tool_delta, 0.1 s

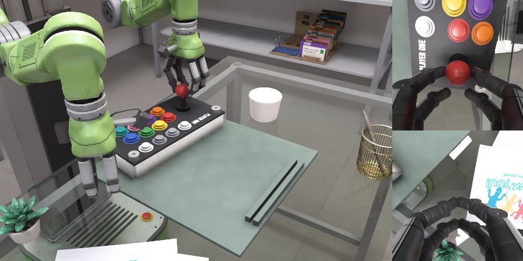R -170 436 493, 0 100 -1, 24 -1 -97, 0, tips 18 -5 147, 18 6 147, -18 7 146, -18 -4 146. L -35 442 877, 0 100 0, -78 0 63, 29, tips 19 23 147, 18 -23 147, -18 -18 146, -18 19 146. Base. Camera 551, -1 55 84, 100 2 0

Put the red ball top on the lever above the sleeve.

R500500500t500510495i500486493m500487494r500513494 L500500503500500500484t500495499i500507499m500502500r500499500 B500500500
